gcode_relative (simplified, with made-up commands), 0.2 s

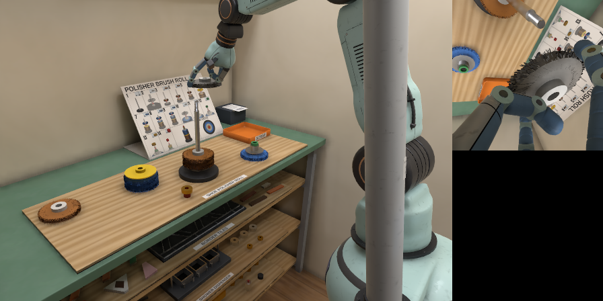R 552 -77 312, 44 -4 -90, 89 -9 44, 92, tips 0 26 97, 60 30 151, -61 31 150. Base. Camera -182 671 535, 61 -68 -40, -75 -67 0

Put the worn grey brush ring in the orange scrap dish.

G91 G1 X12.4 Y-44.4 Z-1.1 A-0.2 B0.0 C-3.9 S77.5
